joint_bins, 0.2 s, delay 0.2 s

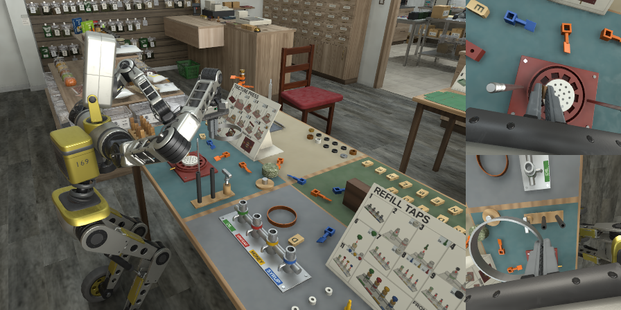R joints 169 67 -135 101 -58 115 -58, 318 -377 299, 0 0 -100, -100 4 0, 3. L joints 124 7 -111 112 -93 64 -85, 408 -39 113, 47 -8 -88, -17 -99 -1, 8. Torso joints 296. Base. Camera -343 -1265 817, 57 67 -48, 76 -65 0

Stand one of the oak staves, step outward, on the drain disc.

128 128 128 128 128 128 128 1 127 128 127 128 127 128 129 1 128 128 128 128
